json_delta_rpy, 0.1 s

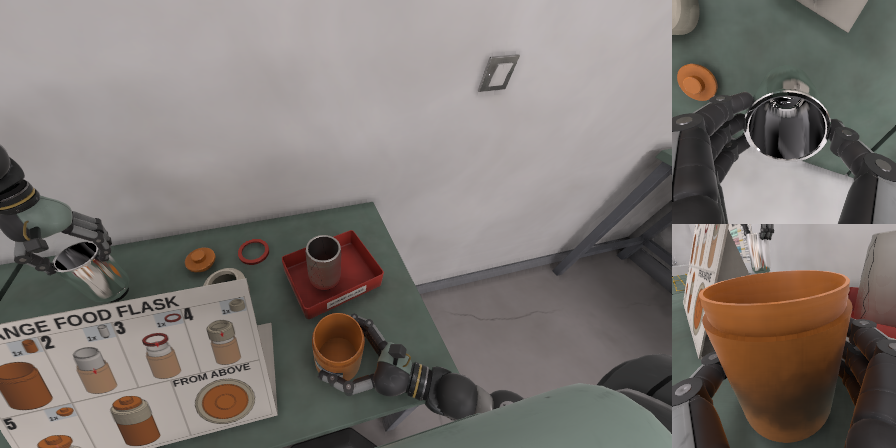R 328 -74 64, 61 79 -9, 79 -61 0, 94, tips 0 -58 146, 23 53 146, 0 54 146, -23 54 146. L 588 406 199, 0 0 -100, -34 94 0, 76, tips 0 50 145, 23 -38 146, 0 -43 147, -23 -37 147. Base. Camera 130 -17 658, 66 -17 -73, -25 -97 0

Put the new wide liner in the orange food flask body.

{"right": {"position": {"x": 0.2, "y": -0.4, "z": -0.1}, "grip": 0.63}, "left": {"position": {"x": 2.5, "y": -23.1, "z": 3.7}, "grip": 0.48}}
